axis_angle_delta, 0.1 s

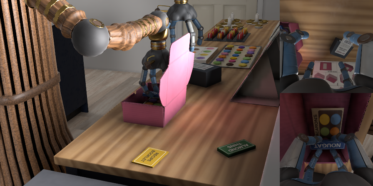R 511 63 869, -1 0 -100, -69 72 1, 48, tips 0 -33 179, 35 0 178, -1 35 178, -37 1 178. L 522 324 1006, 0 0 -100, -71 71 0, 152, tips 0 86 179, 87 0 178, 0 -86 179, -86 0 179. Base. Camera 1049 -1338 1411, -38 86 -34, 92 39 -5

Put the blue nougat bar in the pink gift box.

right position: 0.0 -0.1 -0.5; gripper: 3.3; thumb: -0.1 0.8 -0.3; index: -0.7 0.7 -0.3; middle: 0.7 -1.0 -0.4; ring: 1.1 -0.7 -0.4
left position: 0.0 0.0 0.0; rotation: 0.99 -0.14 -0.01 0.1; gripper: 15.2; index: 0.0 0.0 0.0; middle: -0.1 -0.1 0.0; ring: 0.0 0.0 0.0
base: 0.0 0.0 0.0
